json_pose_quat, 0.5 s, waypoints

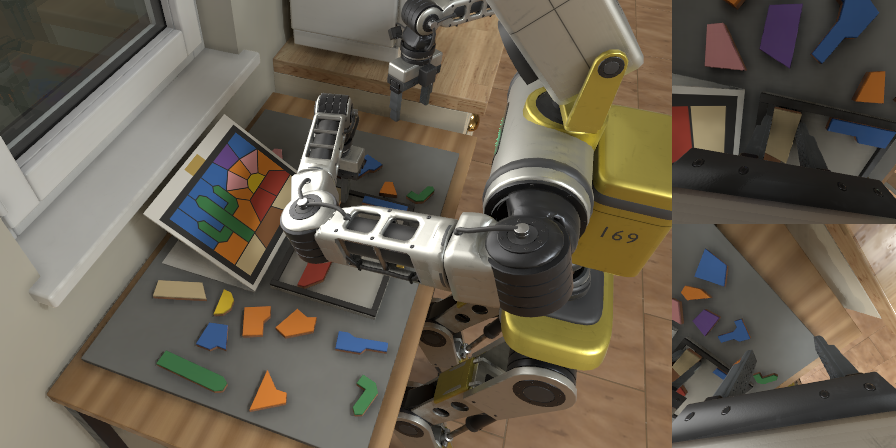R 300 -329 136, 0 0 -100, -50 -87 0, 81. L 397 -111 42, -1 0 -100, -100 0 1, 34. Base. Camera 132 637 839, 22 -63 -75, -94 -33 0
{"right": {"position": [0.300, -0.329, 0.136], "rotation": [0.001, -0.966, 0.260, 0.002], "gripper": 0.081}, "left": {"position": [0.397, -0.111, 0.042], "rotation": [0.002, 0.706, -0.708, -0.003], "gripper": 0.034}, "base": [0.000, 0.000, 0.000]}

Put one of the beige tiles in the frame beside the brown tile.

{"left": {"position": [0.398, -0.110, 0.039], "rotation": [0.001, 0.706, -0.709, 0.000], "gripper": 0.032}}
